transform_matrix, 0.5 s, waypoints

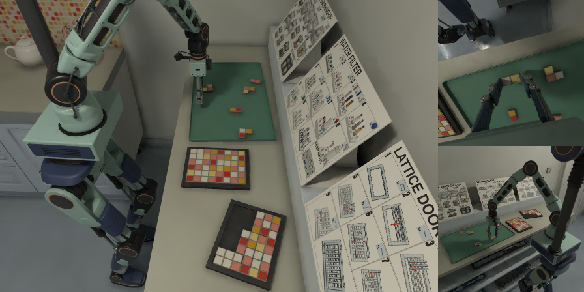R 370 320 64, 0 0 -100, -6 100 0, 49. Base. Camera 515 -697 835, -4 69 -73, 100 7 1
matrix: -0.998 -0.060 -0.001 0.370 -0.060 0.998 0.000 0.320 0.001 0.000 -1.000 0.064; gripper: 0.049
base: 0.000 0.000 0.000

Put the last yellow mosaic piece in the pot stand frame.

matrix: -0.999 0.053 0.000 0.439 0.053 0.999 -0.003 0.137 0.000 -0.003 -1.000 0.085; gripper: 0.042
